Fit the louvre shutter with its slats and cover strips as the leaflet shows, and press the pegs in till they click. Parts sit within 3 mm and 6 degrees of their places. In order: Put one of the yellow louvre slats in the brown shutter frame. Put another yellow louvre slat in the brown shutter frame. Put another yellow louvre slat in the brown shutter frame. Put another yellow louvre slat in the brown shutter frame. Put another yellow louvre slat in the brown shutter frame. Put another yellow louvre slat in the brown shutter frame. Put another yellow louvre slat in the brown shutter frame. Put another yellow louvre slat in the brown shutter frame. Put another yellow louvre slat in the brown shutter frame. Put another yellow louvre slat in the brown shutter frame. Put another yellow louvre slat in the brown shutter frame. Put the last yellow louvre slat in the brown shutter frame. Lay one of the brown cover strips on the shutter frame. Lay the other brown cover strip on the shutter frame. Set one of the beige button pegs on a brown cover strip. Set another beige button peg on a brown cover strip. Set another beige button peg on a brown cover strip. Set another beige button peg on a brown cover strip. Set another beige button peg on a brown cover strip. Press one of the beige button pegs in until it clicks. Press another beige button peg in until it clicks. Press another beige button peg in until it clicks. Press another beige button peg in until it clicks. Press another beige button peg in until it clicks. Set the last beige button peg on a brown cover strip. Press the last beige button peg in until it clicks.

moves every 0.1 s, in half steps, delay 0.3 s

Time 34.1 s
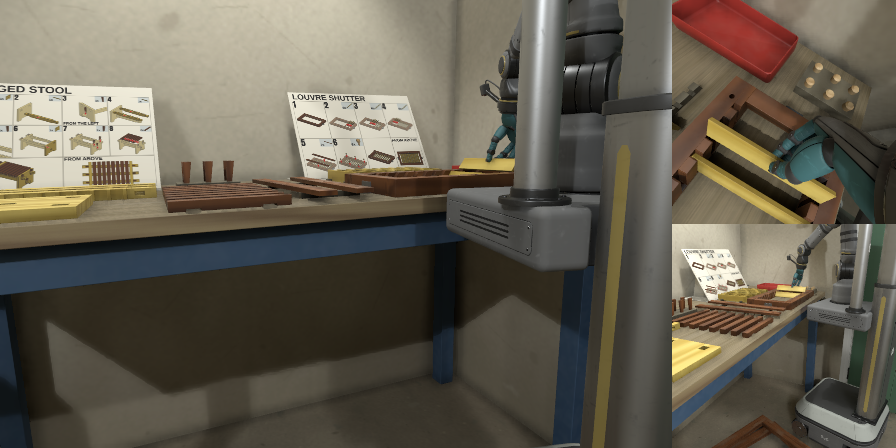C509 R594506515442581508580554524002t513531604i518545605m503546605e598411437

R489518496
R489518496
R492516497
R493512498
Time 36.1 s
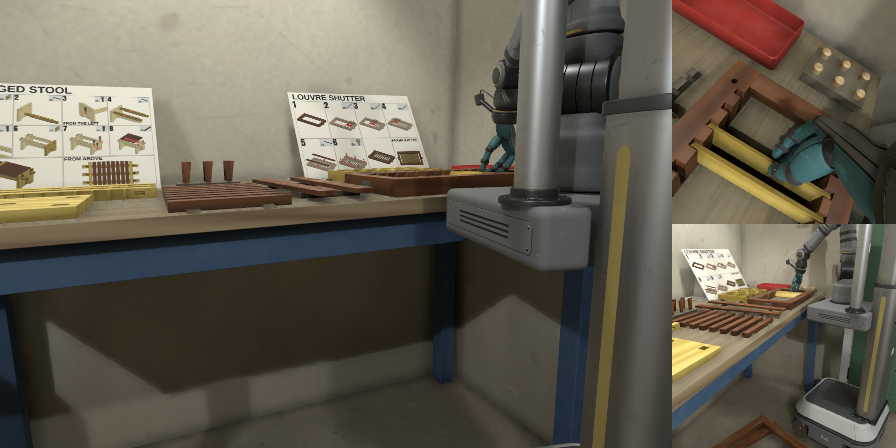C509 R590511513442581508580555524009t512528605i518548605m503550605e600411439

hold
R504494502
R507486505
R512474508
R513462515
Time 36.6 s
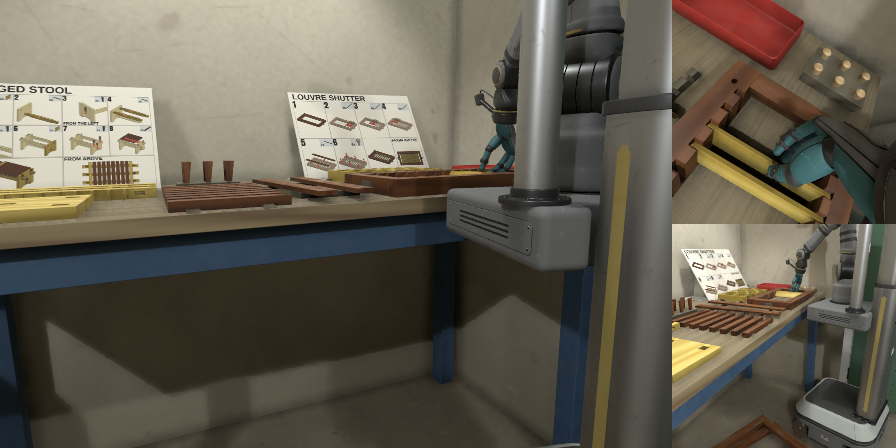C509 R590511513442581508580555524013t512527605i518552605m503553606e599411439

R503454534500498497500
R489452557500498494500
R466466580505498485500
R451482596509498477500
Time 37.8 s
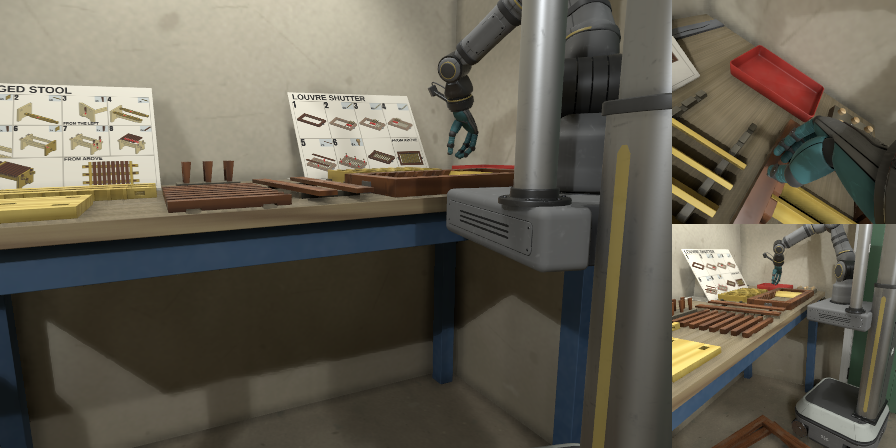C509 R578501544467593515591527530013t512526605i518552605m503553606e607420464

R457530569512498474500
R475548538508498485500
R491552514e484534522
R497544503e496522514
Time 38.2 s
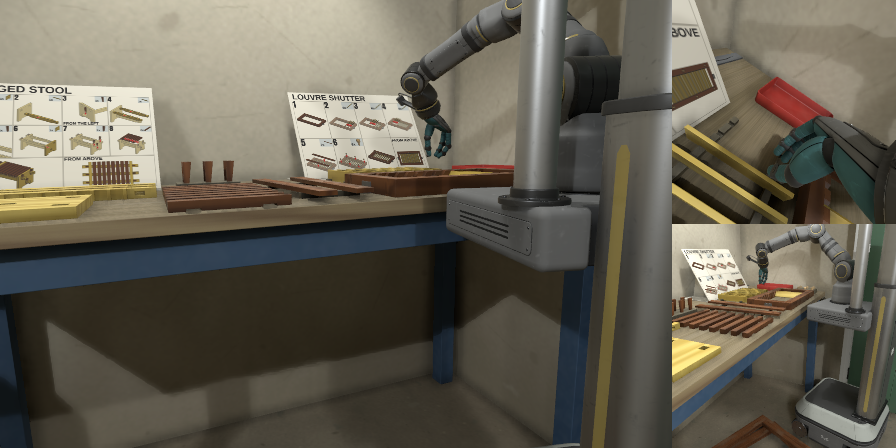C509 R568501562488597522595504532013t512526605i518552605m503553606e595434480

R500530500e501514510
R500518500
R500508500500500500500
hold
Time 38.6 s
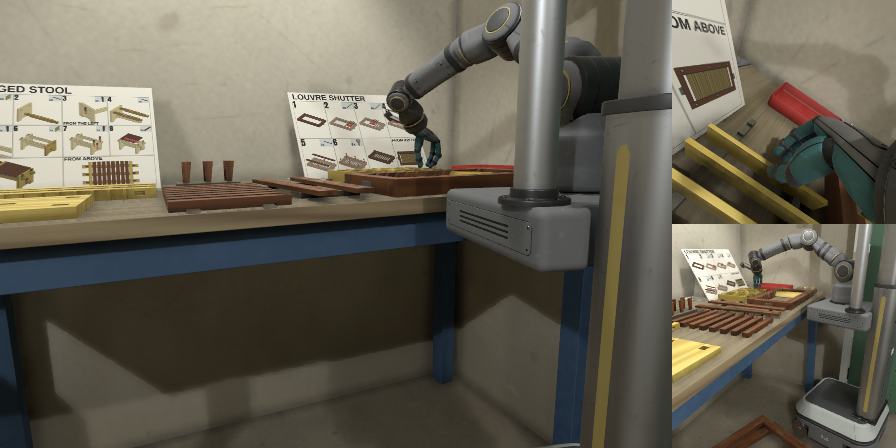C509 R564509567494597525594497533013t512526605i518552605m503553606e590441485

hold
hold
hold
Rt500504500i500497500m500497500
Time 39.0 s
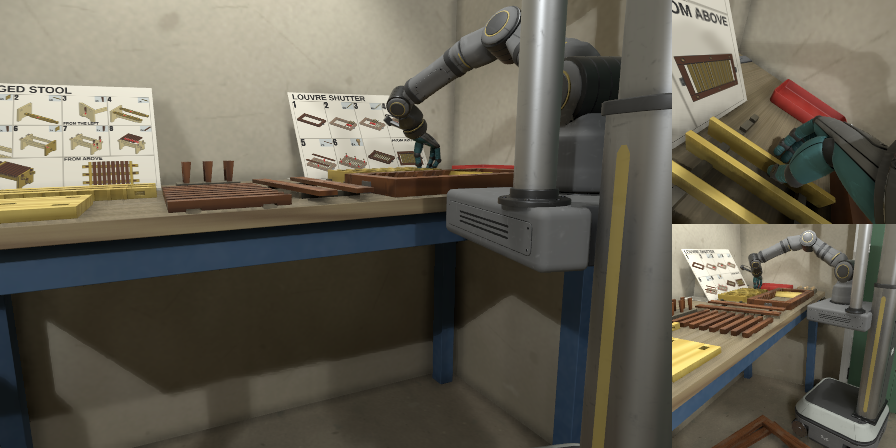C509 R564512567494597525594497533013t512526605i518552605m503553606e589442485

Rt500506500i500494500m500494500
Rt500506500
Rt500506500i500494500m500494500
Rt500502500i500494500m500494500
Rt501504499i500497499m500498499
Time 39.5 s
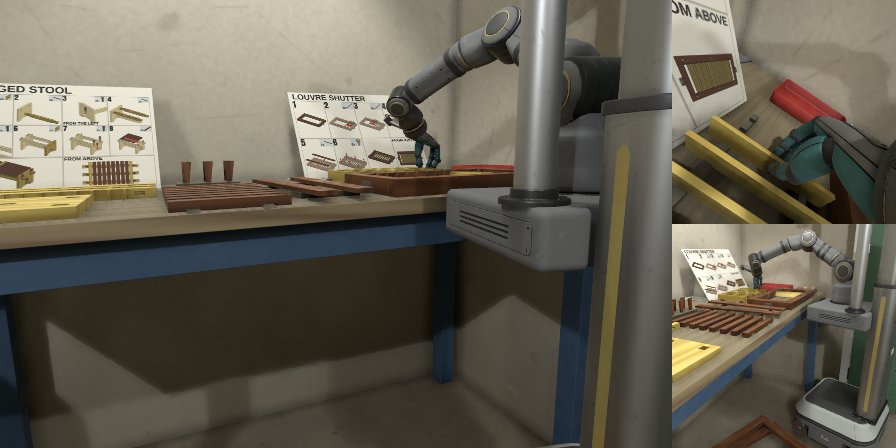C509 R564512567494597525594497533006t512530605i518549606m503549606e589442485

Rt501509497i499495498m500498498
Rt501512496i499495497
Ri499497498
Rt501511496i500497498
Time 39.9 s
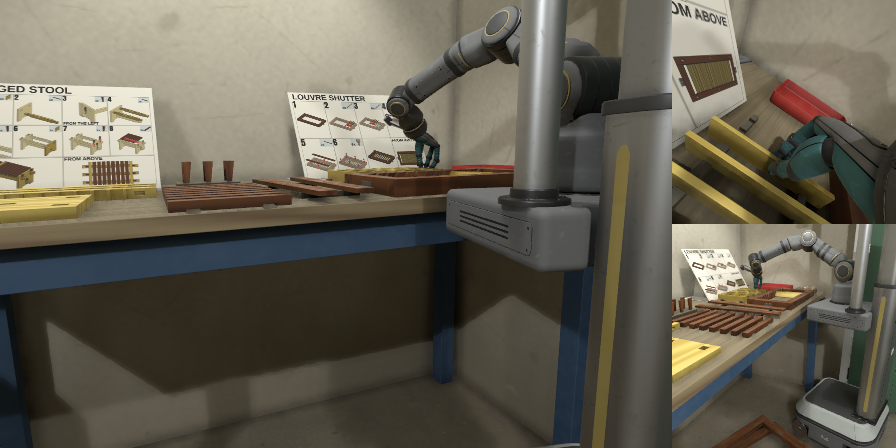C509 R564512567494597525594497533003t512530606i518545606m503546606e589442485

Ri500497498
R501496502i500497497
R501492502
R500486500
R502478499
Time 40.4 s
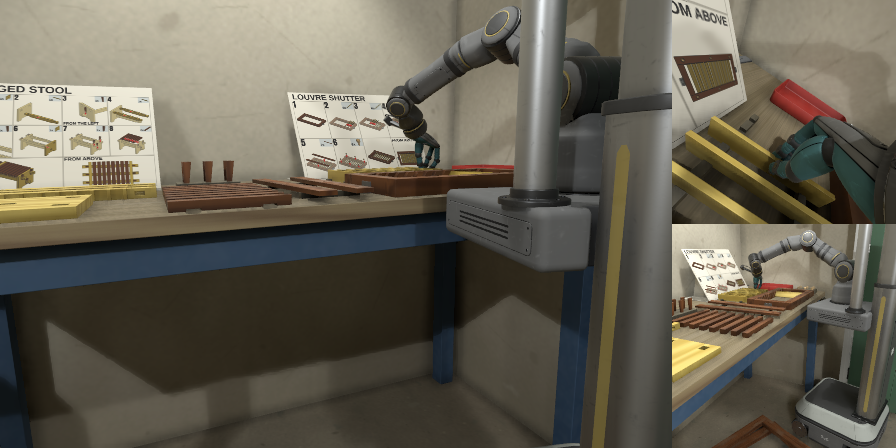C509 R564512567494597525594497533002t512531605i518544606m503546605e589442485

R502466499
R502456499
R505444493
R512440484498500504500
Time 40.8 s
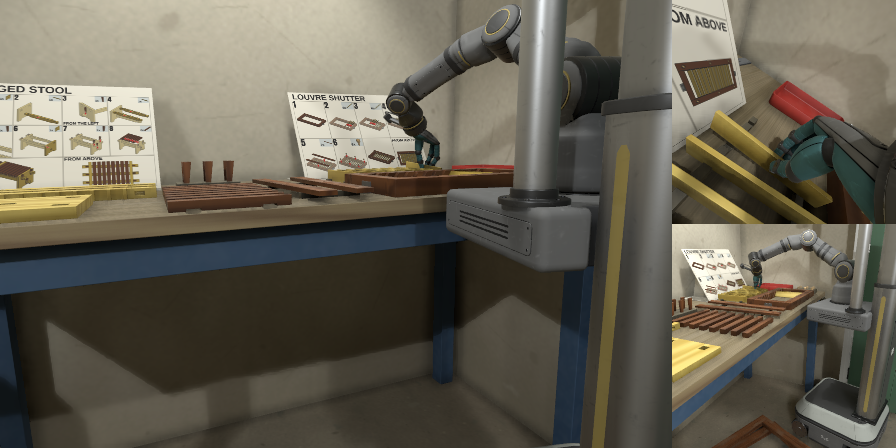C509 R564508567494597525594497533002t512532604i518547605m503547605e590441485

R536454459495500515500
R558474436491502523500
R575494419488502529500e579422429
R577502412487502530500e574430420
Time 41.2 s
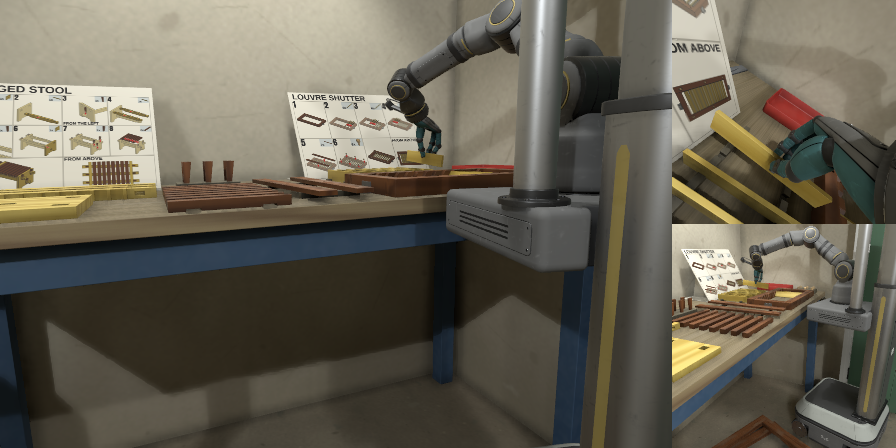C509 R565500565493597525594498533002t512532604i518547605m503547605e590438482

R579506411487502530500
R582506408488502532500
R583506410488502532500
R583506410486502533500
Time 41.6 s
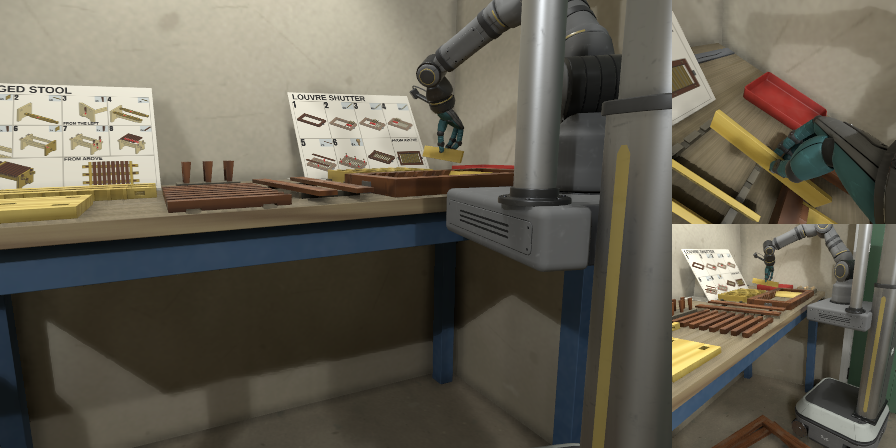C509 R576499552477595520593516532002t512532604i518547605m503547605e602425471

R581506414485502532500
R578508413485502532500
R575510416487500530500
R568510420488500529500
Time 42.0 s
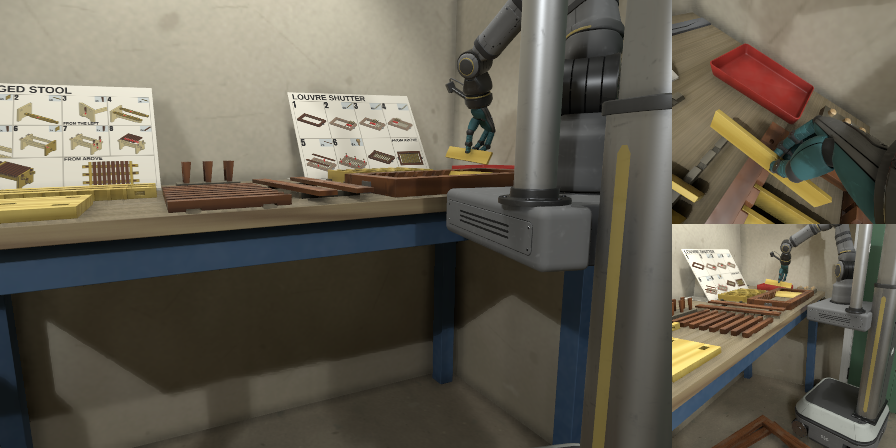C509 R590500536460591514589535529002t512532604i518547605m503547605e608416454

R544512444491500521500t501508497m501496498
R517514467
R498516489
R495512497
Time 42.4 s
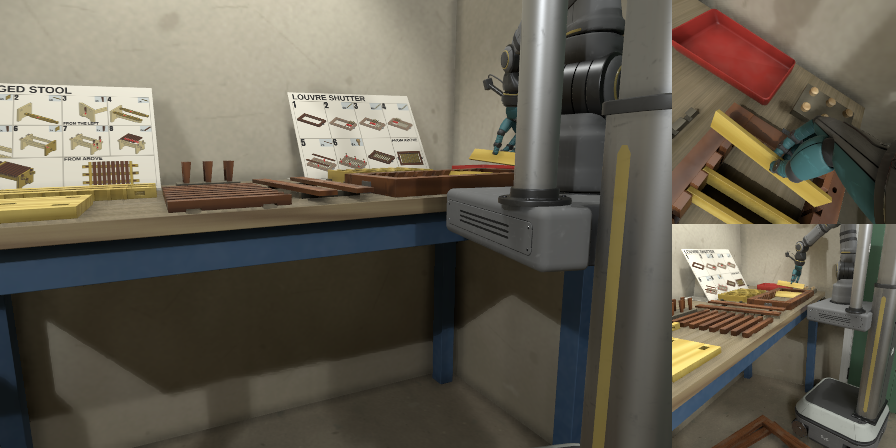C509 R602501520444582507581553525002t512532604i518547605m503547605e602411439

hold
hold
R500500500
hold
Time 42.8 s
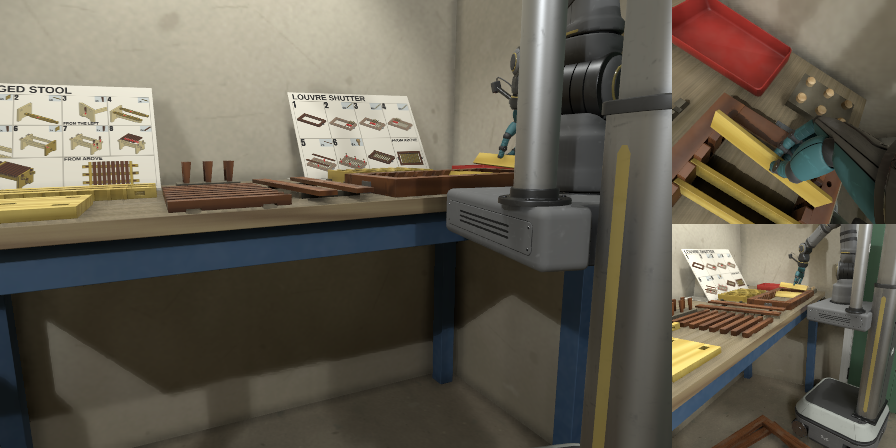C509 R602503518443582506580554525002t512532604i518546605m504547605e602411439

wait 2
R500500500
R497502500499498498500
R496502501499496498500
R494502502497492497500
R496502501497492497500
R496502501497492497500
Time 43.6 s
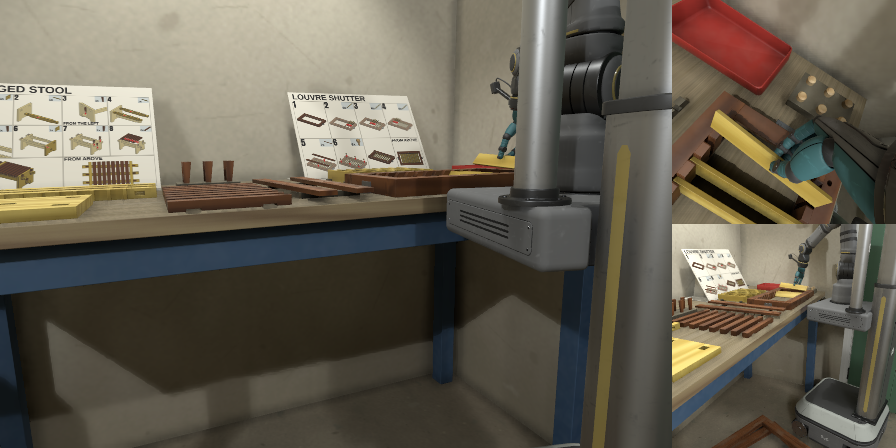C509 R602504518443582506580554525002t512532604i518546605m504547605e602411439

R496502501497492497500
R496502501497494497500
R496502498496494498500
hold
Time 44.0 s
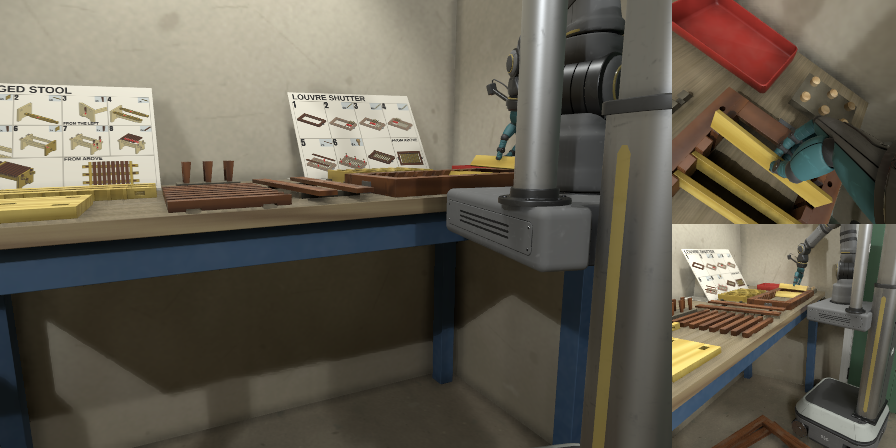C509 R601504518444583502580553528002t512532604i518546605m504547605e603412440

R497500500499496498500
hold
hold
hold
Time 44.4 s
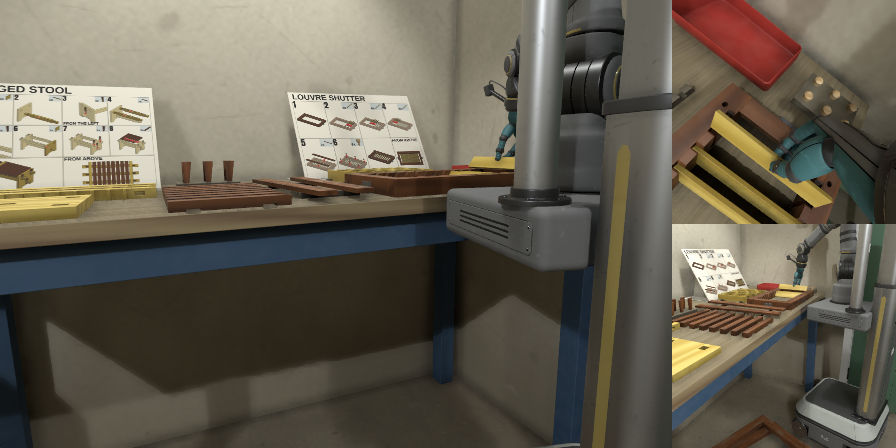C509 R600505518445584498580553530002t512532604i518546605m504547605e604412441

R501502502
R500504500498500501500
R498506501
R497508500
R494510500
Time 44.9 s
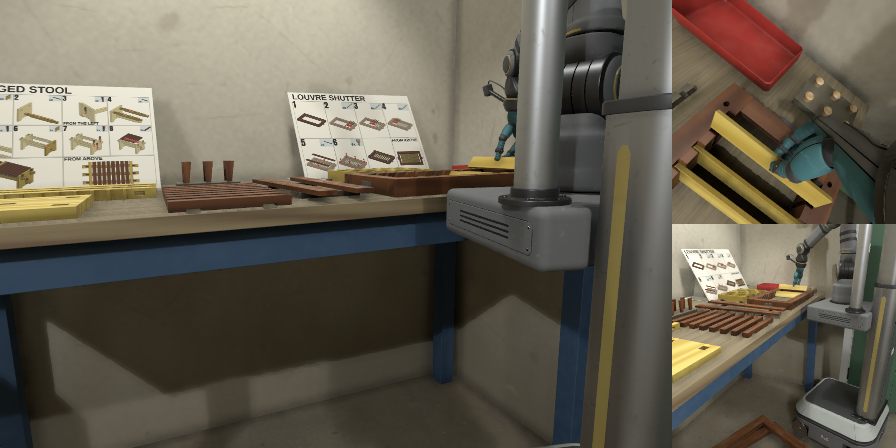C509 R600505518446584498580552530002t512532604i518546605m504547605e604412441

R493512498
R490514498
R489516496
R490514495
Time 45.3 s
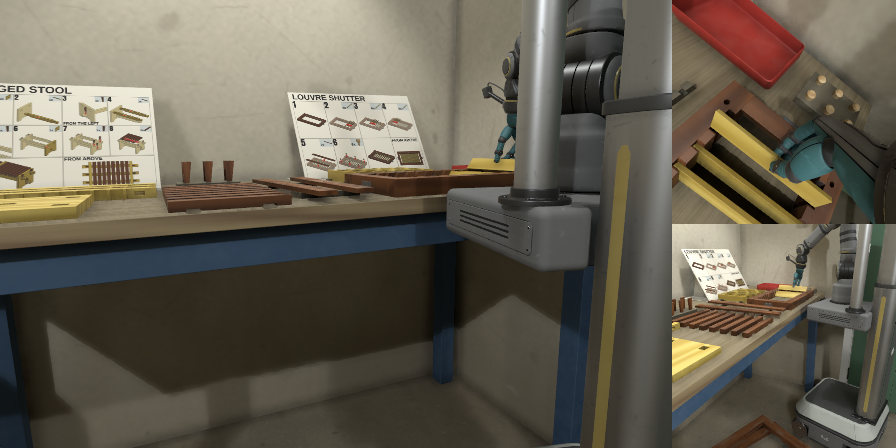C509 R599506518445584498579553530002t512532604i518546605m504547605e605412442

R493512495
hold
hold
hold
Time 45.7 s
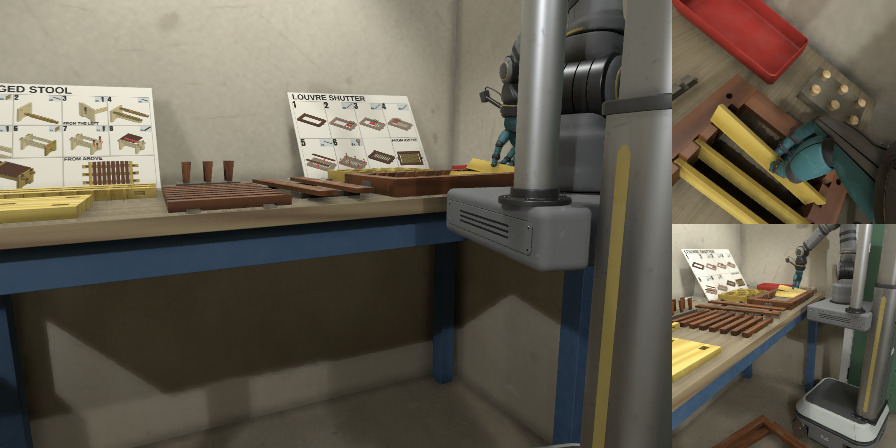C509 R597509517445584498579553530002t512532604i518546605m504547605e605412443

R501500502499498498500
R503498503
R504496502496496498500
R505494503495496497500
R507492502493496498500
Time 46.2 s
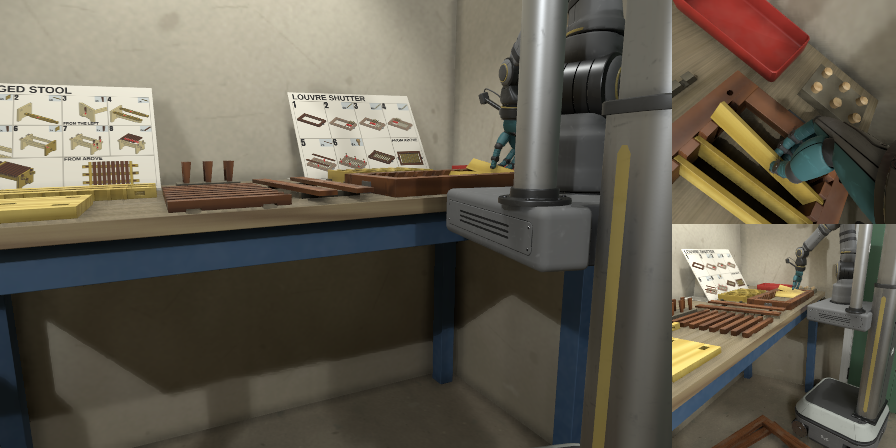C509 R597509517446584497579553530002t512532604i518546605m504547605e606412443

R507492502492496497500
R507490502
R507490505495496497500
R505492503495498497500
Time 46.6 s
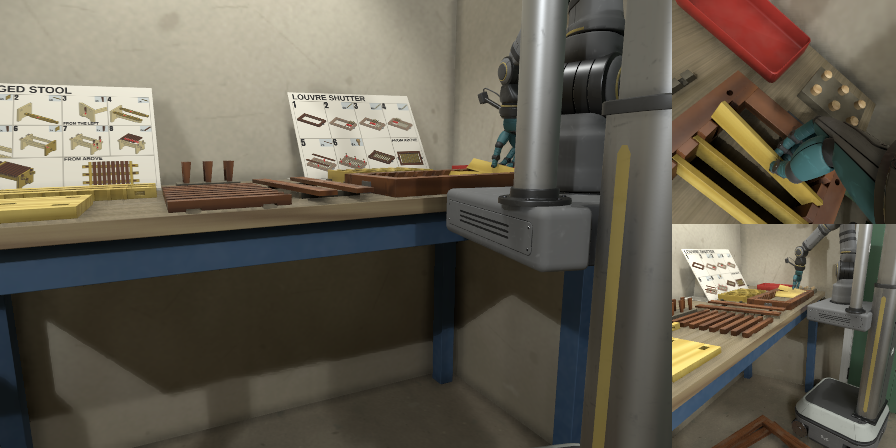C509 R598509517447584494580552531002t512532604i518546605m504547605e606412444

hold
hold
hold
R500498500500498500500
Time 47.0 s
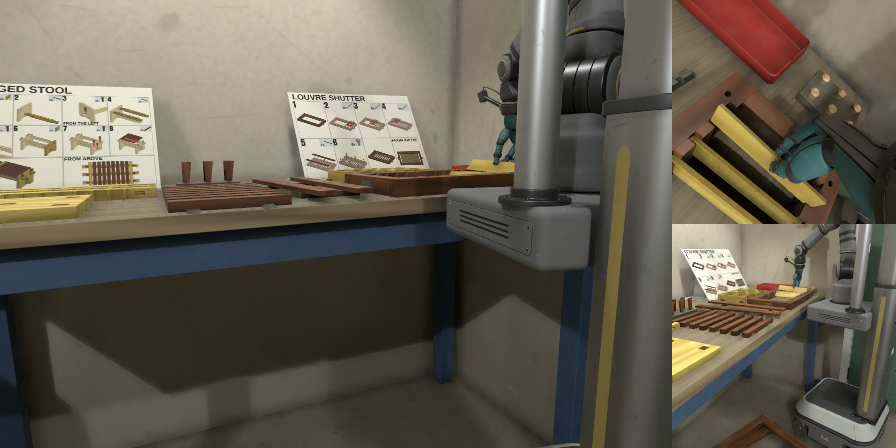C509 R599507517448585490580552530002t512532604i518546605m504547605e607413445

hold
hold
hold
hold
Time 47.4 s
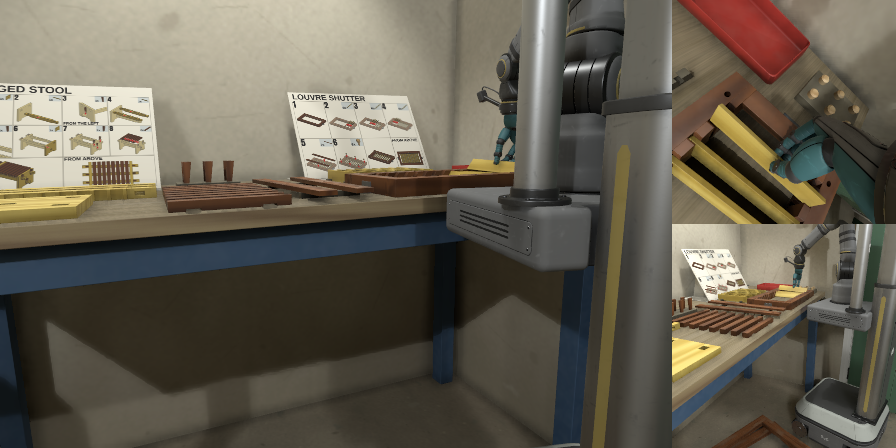C509 R599507517449585489580552530002t512532604i518546605m504547605e607413445

R500502500497500500500
R498502501494498500500
R498504501
R496504501496498498500i500496499
R496506501497498500500
R494508500497498500500e516504510
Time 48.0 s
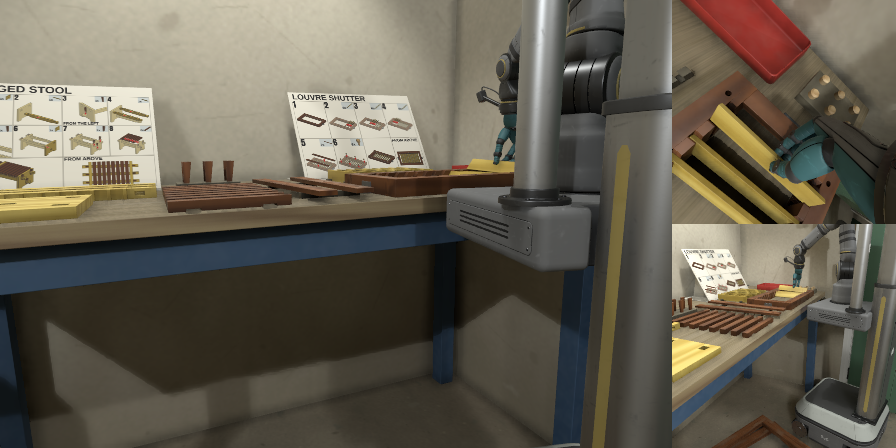C509 R599507517449585487580552530002t513532604i518546605m504547605e609413446

R496508501497498500500e516506510
R496508501
R496506501
hold
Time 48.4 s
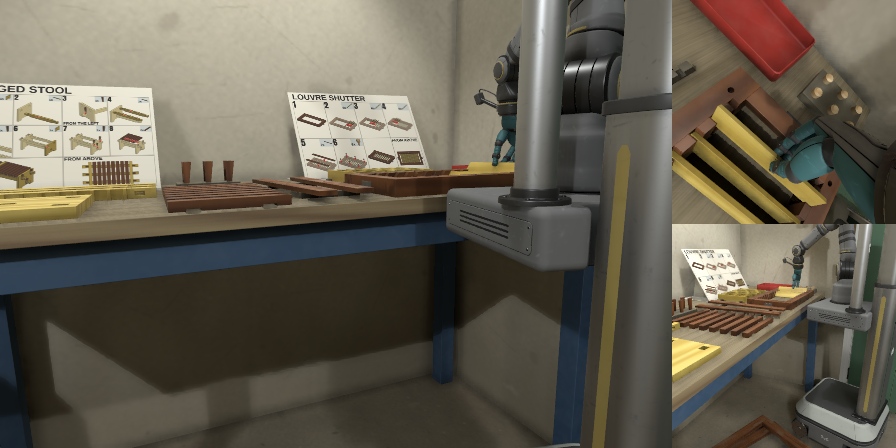C509 R598508517450585485580552530002t513532604i518546605m504547605e610414447

hold
hold
R500500500
R499502498
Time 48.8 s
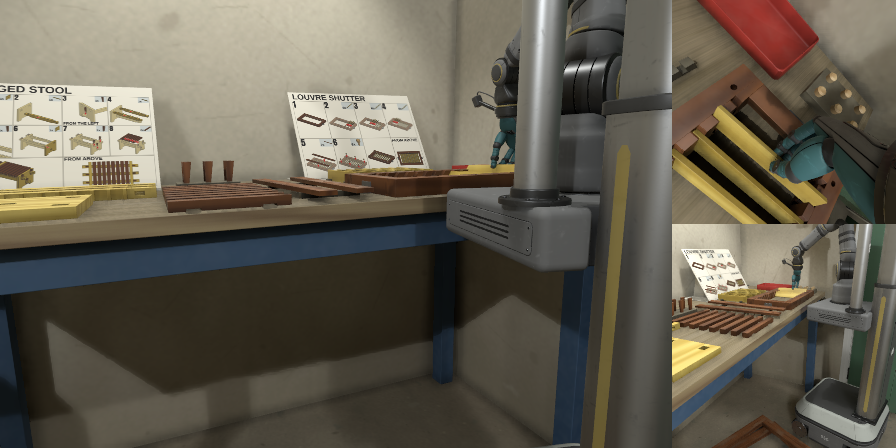C509 R597509517450585484580552530002t513532604i518546605m504547605e611414448

R499502498503502500500
R499504498506504500500
R499502498506504500500
R500502497506504500500
hold
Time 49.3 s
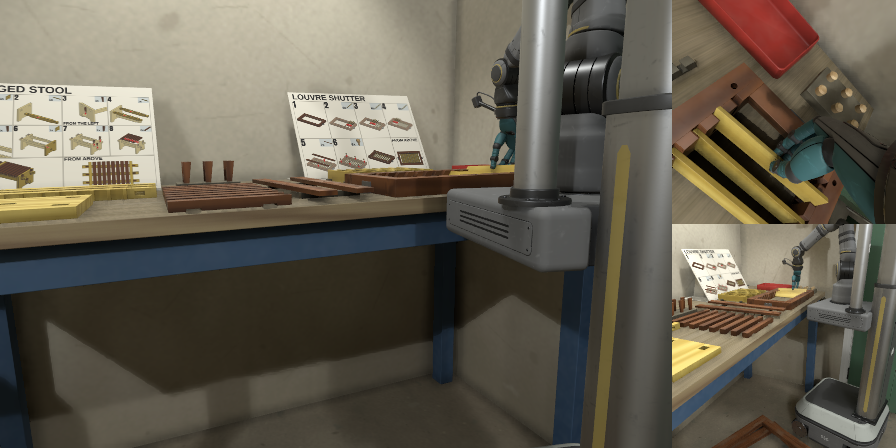C509 R597509517450585485580552530002t513532604i518546605m504547605e611414448

hold
hold
Rt501506498i499497499m500497499
Rt500502500i500499500m500499500
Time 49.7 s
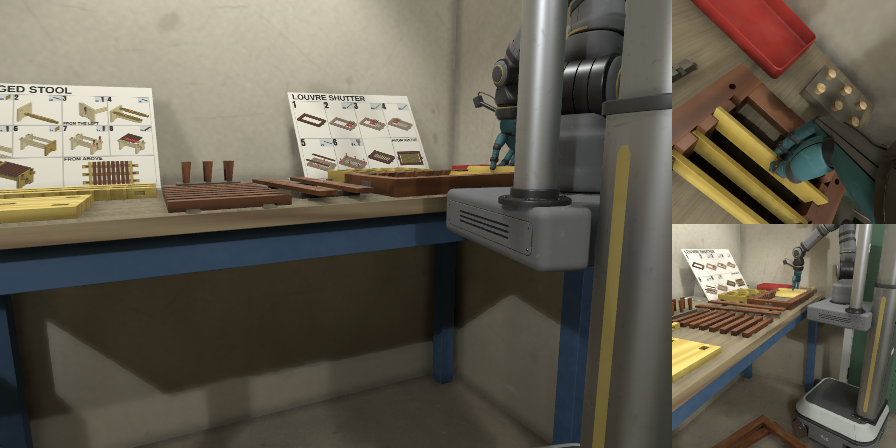C509 R597510517449586489580551530002t513532604i518546605m504547605e609414446

Rt500499500i500501500m500501500
Rt500499500i500501500m500501500
Rt500498500i500502500m500502500
Rt500498500i500503500m500503500
Rt500497500
Rt500498500i500503500m500503500
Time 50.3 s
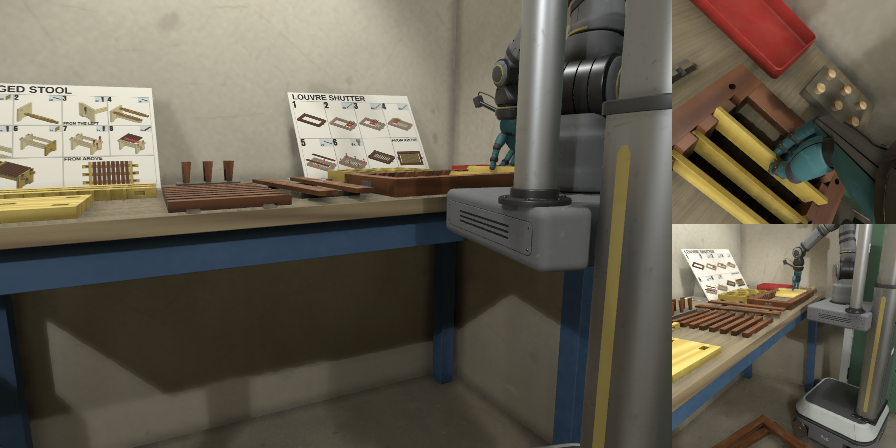C509 R597510517449586489580551530004t512530605i518548605m504548605e609414446

Rm500503500
Ri500501500m500503500
hold
Rm500504501
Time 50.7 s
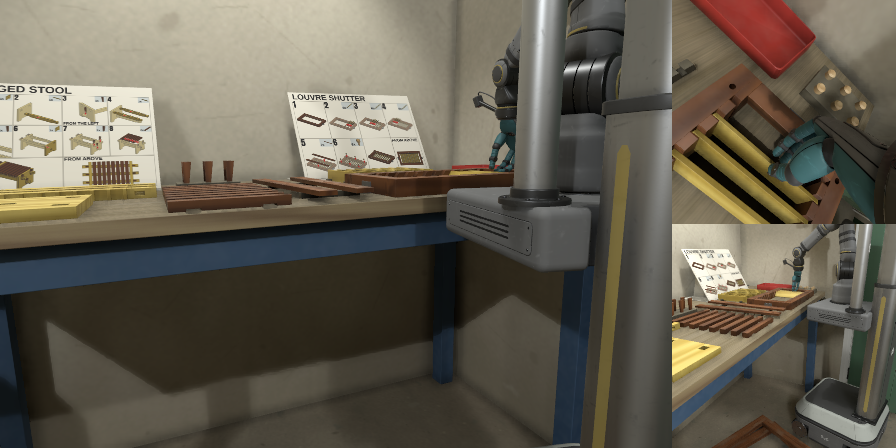C509 R597510516449586489580551530009t512528605i518551605m504549605e609413446

hold
Rm500505501
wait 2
R505496503m500505502
R508490503
R514478507m500505502
R515468511
R506460529m500499500
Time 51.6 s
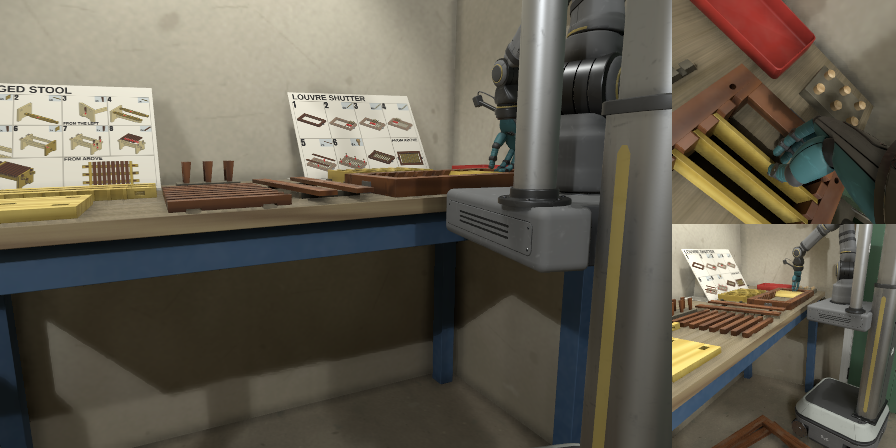C509 R597509517450586489581551530011t512528605i518551605m504552605e609413446

R489460549500500497500m500497499
R461470568502500487500
R438482578506500479500
R422494581508500472500
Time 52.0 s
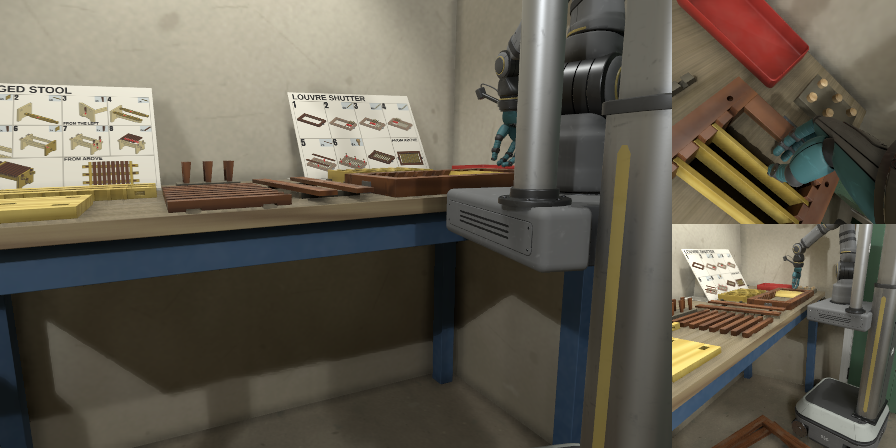C509 R598503521450586489581551530012t512528605i518551605m504554606e609413446

R416498583511500470500i499500500
R413500583511500470500
R415498582511500470500
R416498581511502470500
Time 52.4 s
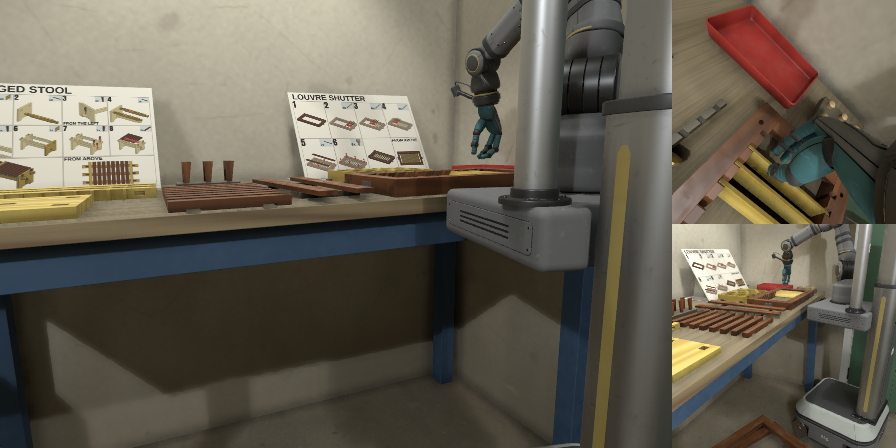C509 R587501534462592492587538531011t512528605i518551605m504552605e611419460

R419498581511502470500
R419500581512500468500
R419502578511500470500
R421506577511500470500
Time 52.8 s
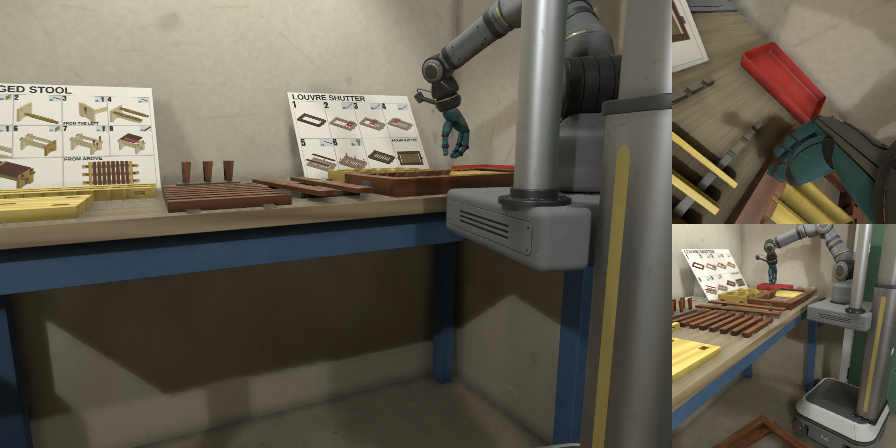C509 R573501548480598497592520532011t512527605i517551605m504552605e601429475

R428516570510500472500
R450532549507500481500
R474546525505500490500
R494546508
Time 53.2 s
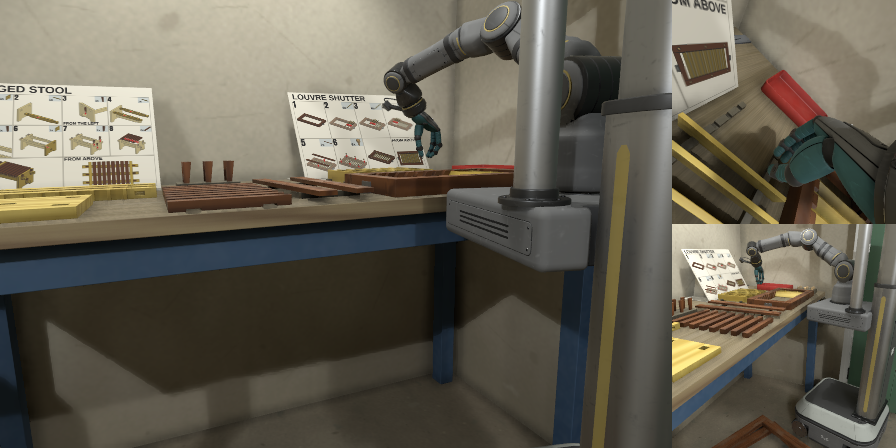C509 R560502562498600503594501533011t512527605i517551605m504552605e583446486

R501538502
R503526500
R503518500
hold
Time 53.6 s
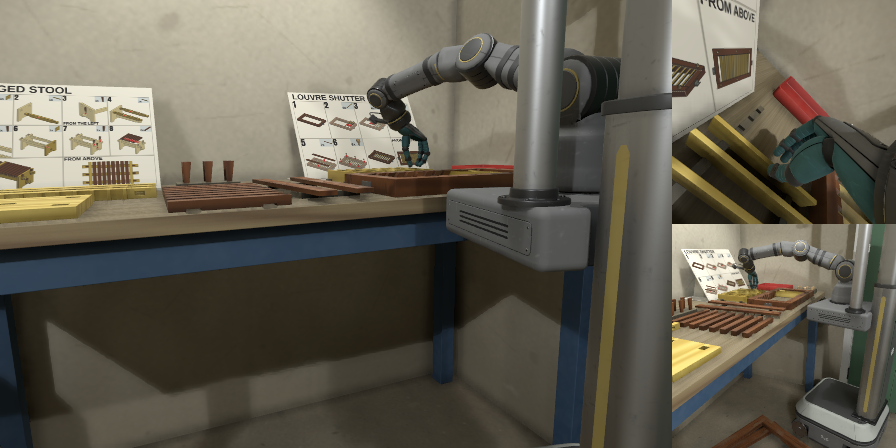C509 R556509565502600504594497533011t512527605i517551605m504552605e577454488

hold
hold
hold
hold
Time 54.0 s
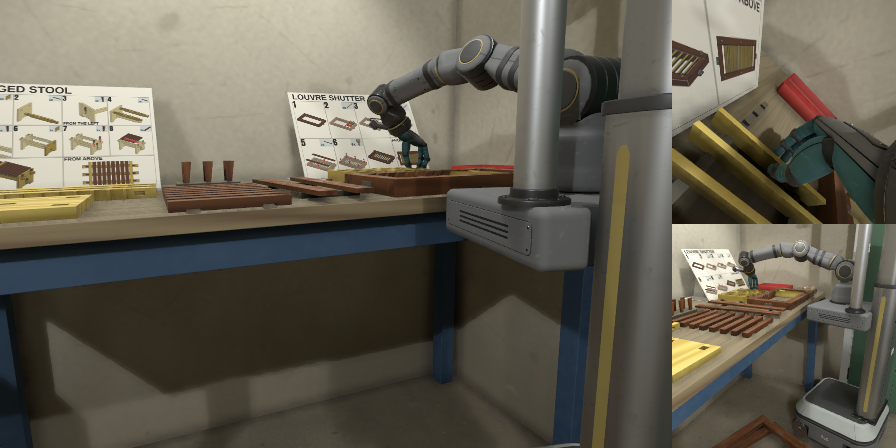C509 R557512565502600505594497533011t512527605i517551605m504552605e577455488

hold
R502498499
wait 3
Rt500503500i500497500m500497500
Rt500505500i500495500m500495500
Rt500505500i500494500
Rt500505500i500494500m500495500
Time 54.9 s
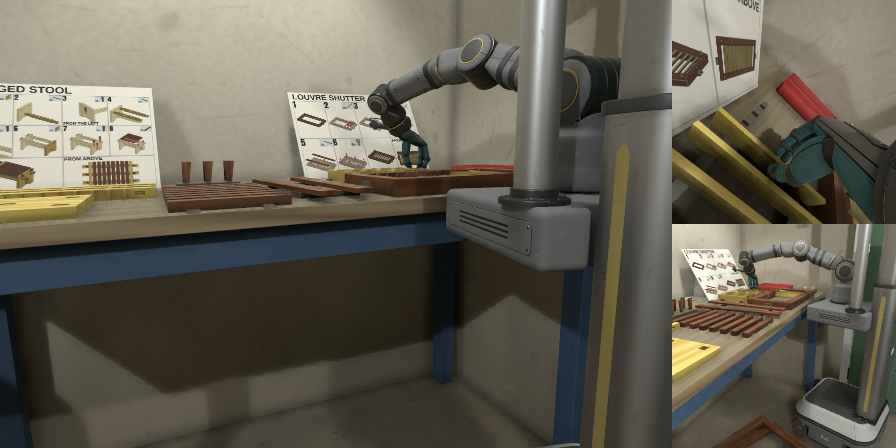C509 R557512565502600505594497533011t512528605i517551605m504552605e578455488

Rt500501500i500494500
Rt501505498i500497498m500499499
Rt501510496i500495497m500499498
Rt501511496i500497498
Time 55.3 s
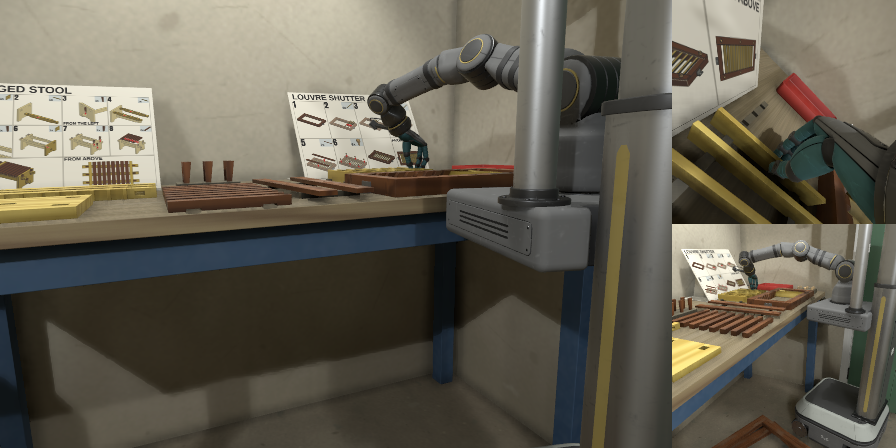C509 R557511565502600505594497533003t512530605i518546606m504547606e578455488

Ri500495498m500497499
Ri499494498
hold
hold
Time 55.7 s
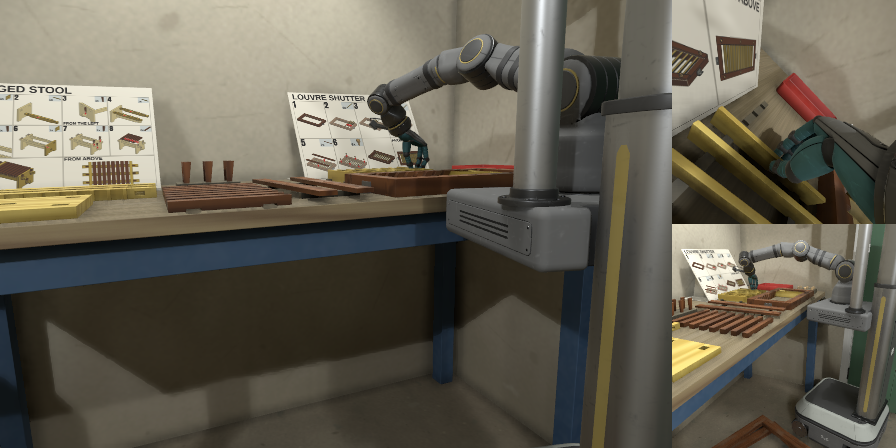C509 R557512565502600505594497533002t513532604i518547606m504548605e578455488

R501494502
R503492500
R503486500
R502480499
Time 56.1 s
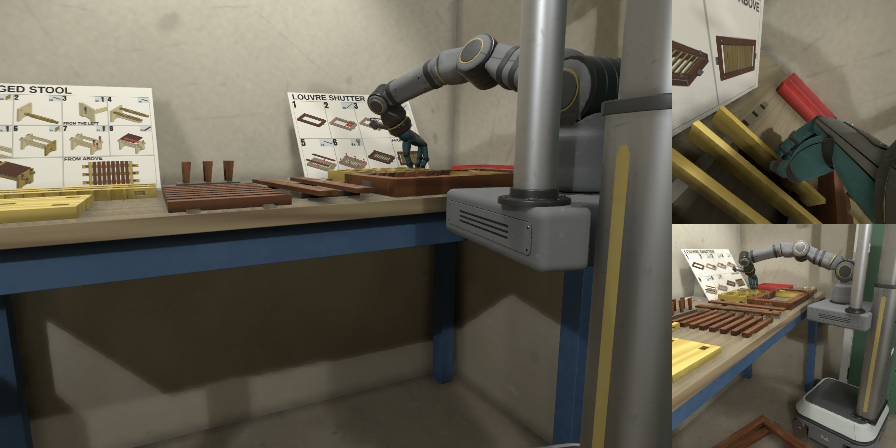C509 R557512565502600505594497533002t513532604i517546606m504547605e578455488

R502470499
R502460499e504492499
R503448497
R510442494498500501500
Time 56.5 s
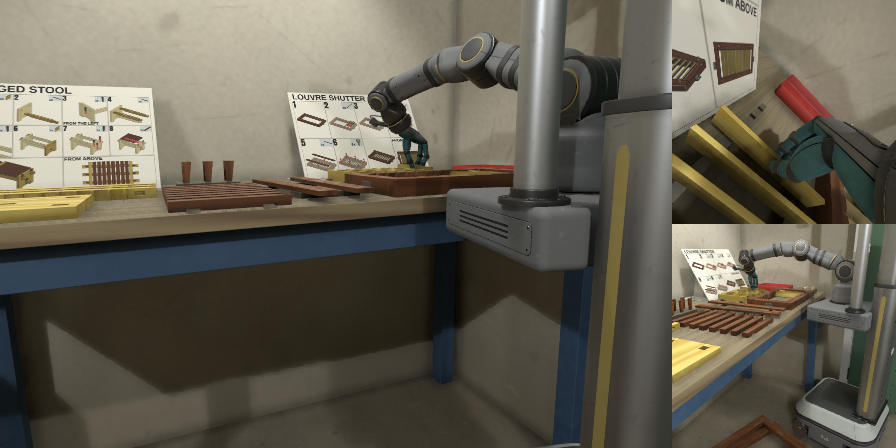C509 R557509565502600505594497533002t513532604i517546606m504547605e578454488

R537452476495500510500
R566470454492500518500
R588488437490500525500
R592496429488500526500
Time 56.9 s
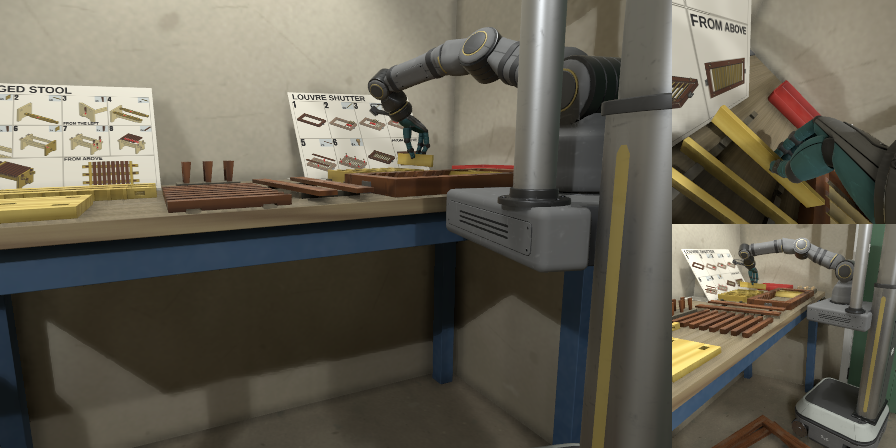C509 R557501564501600504594497533002t513532604i517546606m504547605e578452487

R592500429488502526500
R590500427487502527500e587430432
R592500429487502527500
R593500430487500527500
